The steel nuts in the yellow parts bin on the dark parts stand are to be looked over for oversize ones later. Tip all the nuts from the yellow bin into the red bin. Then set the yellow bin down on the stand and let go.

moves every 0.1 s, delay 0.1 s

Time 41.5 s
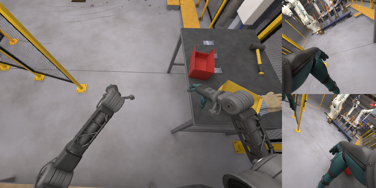C566 R574650311500600500462500592096t515488623i521606624m504606625r487607622e619625209 L465663320500600500538500408096t515512623i521394624m504394625r487393622e421629224

R500522500e500521500 L500522500e500521500
R500521500e500521500 L500521500e500521500
R500521500e500521500 L500520500e500521500
R500521500e500521500 L500520500e500521500
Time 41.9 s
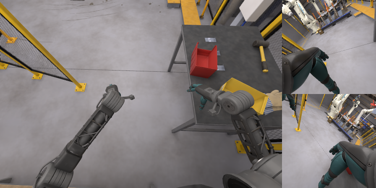C566 R574650311500600500462500592096t515488623i521606624m504606625r487607622e619625209 L465663320500600500538500408096t515512623i521394624m504394625r487393622e421629224

R500521500e500521500 L500521500e499521500
R500520500e500521500 L500521500e499521500
R500519500e501521501 L500520500e500521500
R500516500e501521502 L500516500e499520501
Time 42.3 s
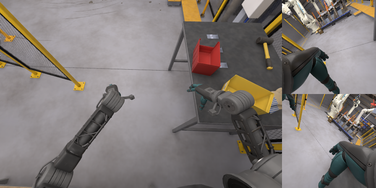C566 R574650310500600500462500592096t515488623i521606624m504606625r487607622e619625209 L465663320500600500538500407096t515512623i521394624m504394625r487393622e421628224

R500512500e501518502 L500512500e499517502
R500508500 L500508500
R500504500
R500502500
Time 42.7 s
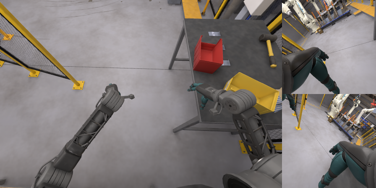C566 R574648310500600500462500592096t515488623i521606624m504606625r487607622e619626210 L465662320500600500538500407096t515512623i521394624m504394625r487393622e420629224

hold
hold
R509498500500503500500t500503501i500497501m500496500r500497500
R520495501500506500500t500511501i500488501m500488500r500488500
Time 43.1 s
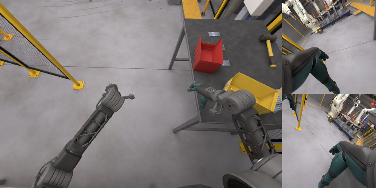C566 R574648310500600500462500593096t515488623i521606624m504606625r487607622e619626210 L465662320500600500538500407096t515512623i521394624m504394625r487393622e420629224

R529489501500508500500t500512501m500488500r500488500
R535483501500510500500t500512500i500489500m500488500r500489500
R539479501500512500500t500511500i500490500m500488500r500488500
R543479501500513500500t500505500i500497500m500498500r500493500
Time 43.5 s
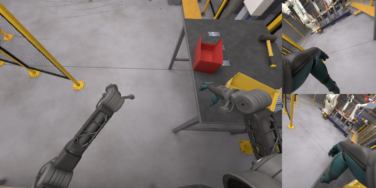C566 R587643311500600500475500597074t515502624i521591626m504591625r488593622e619625207 L465662320500600500538500407096t515512623i521394624m504394625r487393622e420629224

R547487501500515499500t501520499i500488499m500494499r500494500
R551495501500516499500t500505500i500498500m500498500r500498500
R552500501500516500500t501520498i500489500m500491500
R553502501500517500500t499493500i500502500m500499500
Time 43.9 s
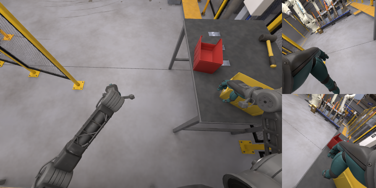C566 R607638311500600500496500600053t516516624i521583625m504585625r488585622e618625205 L465662320500600500538500407096t515512623i521394624m504394625r487393622e420629224

R552504502500517499500
R550505503500517499500i500505500
R548506502500518499500
R546507501500518500500
